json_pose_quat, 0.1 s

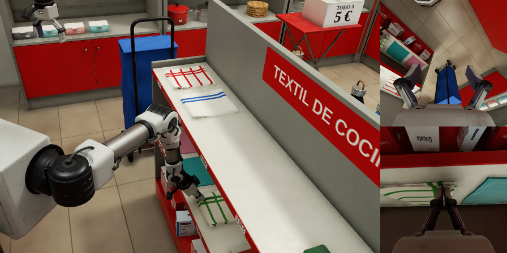R 620 -380 545, 38 -38 -84, 71 71 0, 2. L 564 248 1155, 0 0 -100, 0 100 0, 96. Camera -372 -755 1686, 74 33 -59, 43 -90 3
{"right": {"position": [0.620, -0.380, 0.545], "rotation": [0.261, 0.366, 0.887, -0.108], "gripper": 0.002}, "left": {"position": [0.564, 0.248, 1.155], "rotation": [0.001, 0.000, -1.000, 0.000], "gripper": 0.096}}

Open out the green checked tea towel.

{"right": {"position": [0.620, -0.380, 0.544], "rotation": [0.262, 0.366, 0.887, -0.108], "gripper": 0.001}}
